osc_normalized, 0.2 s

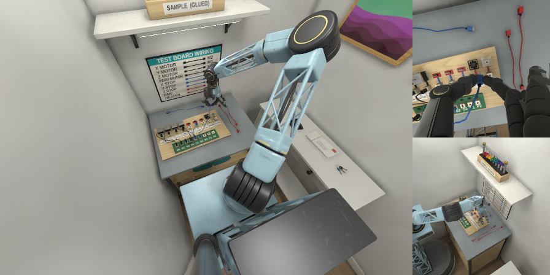R 700 -140 168, 13 -4 -99, -25 -97 1, 8, tips 0 -20 175, 30 108 170, 0 12 178, -30 107 171. Base. Camera 4 177 900, 50 -20 -84, -37 -93 0

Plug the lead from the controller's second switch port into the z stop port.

[0.058, 0.073, 0.006, 0.002, 0.013, 0.173, 1.00, 0.000, 0.000, 0.000, 0.000, 0.000, 0.000, 0.000, 0.000, 0.000, 0.000, 0.000, 0.000, 0.000, 0.000, 0.000]
